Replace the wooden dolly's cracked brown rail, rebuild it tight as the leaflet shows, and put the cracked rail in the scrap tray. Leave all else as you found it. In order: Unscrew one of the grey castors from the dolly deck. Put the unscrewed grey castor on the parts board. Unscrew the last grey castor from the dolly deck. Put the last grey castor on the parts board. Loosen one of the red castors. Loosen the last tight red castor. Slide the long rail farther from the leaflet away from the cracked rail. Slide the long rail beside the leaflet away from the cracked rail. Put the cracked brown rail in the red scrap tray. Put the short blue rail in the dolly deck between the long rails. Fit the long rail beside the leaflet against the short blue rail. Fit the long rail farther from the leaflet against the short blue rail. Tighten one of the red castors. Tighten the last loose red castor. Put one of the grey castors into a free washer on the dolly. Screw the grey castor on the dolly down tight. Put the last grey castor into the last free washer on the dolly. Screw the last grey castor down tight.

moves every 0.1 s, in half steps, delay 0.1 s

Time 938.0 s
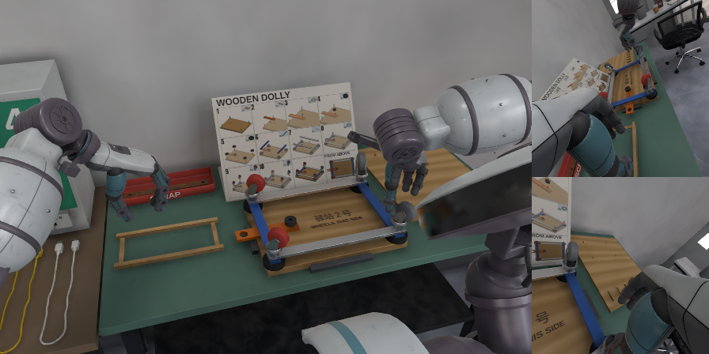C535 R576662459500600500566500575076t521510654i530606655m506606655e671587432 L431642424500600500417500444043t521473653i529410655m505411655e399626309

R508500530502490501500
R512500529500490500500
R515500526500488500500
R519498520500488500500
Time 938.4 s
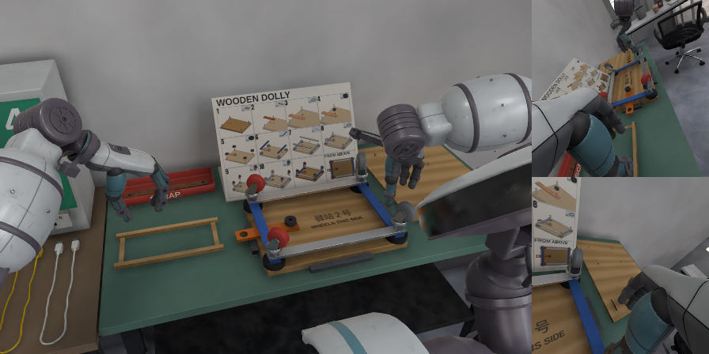C535 R578662465500600500561500580076t521509654i530606655m506606655e674588431 L431642424500600500417500444043t521473653i529410655m505411655e399626309

R522498515502490501500e532502485
R526498510501490503500
R526500504500490500500
R525502499500490500500
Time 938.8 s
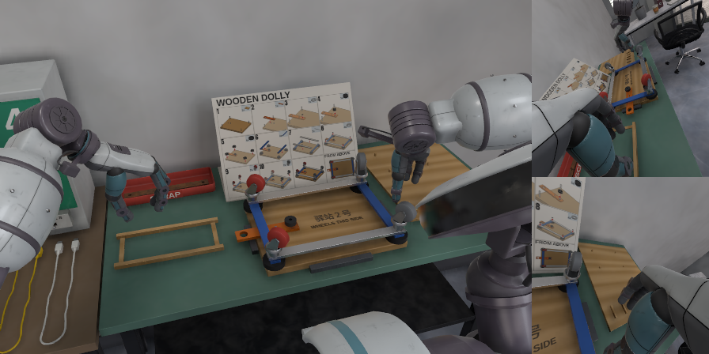C535 R583662468500600500554500584076t521509654i530606655m506606655e681589428 L431642424500600500417501444043t521473653i529410655m505411655e399625309

R523500494500490500500
R522500490500490500500
R518502483500490500500
R515502479500490500500
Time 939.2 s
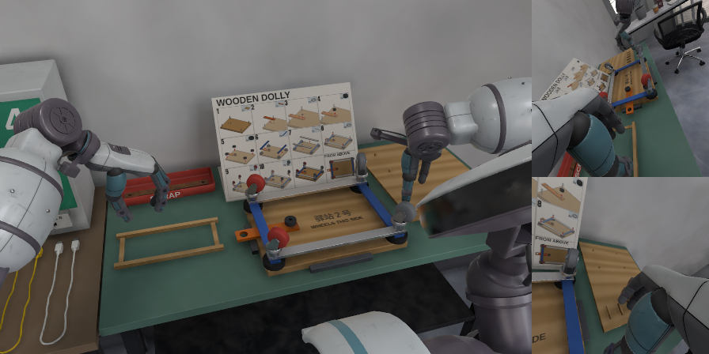C535 R587662467500600500549500587076t521509654i530606655m506606655e686591425 L431642424500600500417500444043t521473653i529410655m505411655e399625309

R509502478500490500500e522500484
R506502475500490500500 Le500500500
R500500473500490500500
R494496473499488502500
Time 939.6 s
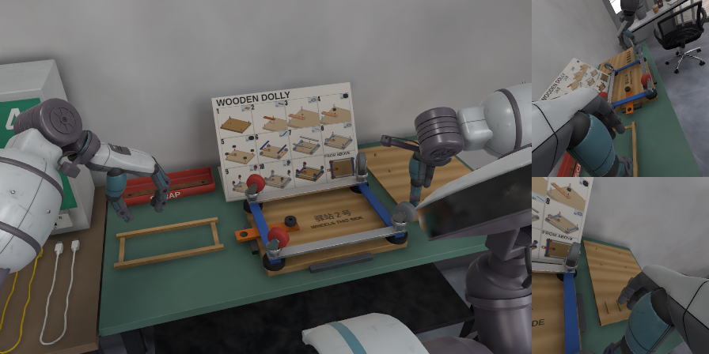C535 R589663463500600500542500591076t521509654i530606655m506606655e691591422 L431642424500600500417500444043t521473653i529410655m505411655e399626309

R489502474499488502500
R483500474500490500500
R477500478500490500500
R471500480500490500500t500498499
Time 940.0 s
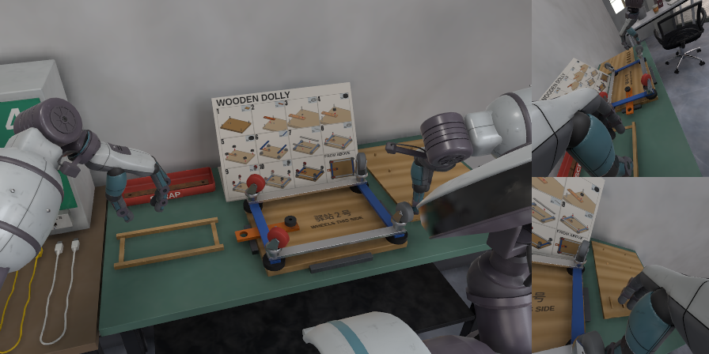C535 R587662457500600500534500594075t521511654i530606655m506606655e691591422 L431642424500600500417500444043t521473653i529410655m505411655e399625309

R469500486500490500500
R467500492498490499500t501498499
R466500500498490499500
R465502504500490500500t502499500e475492513
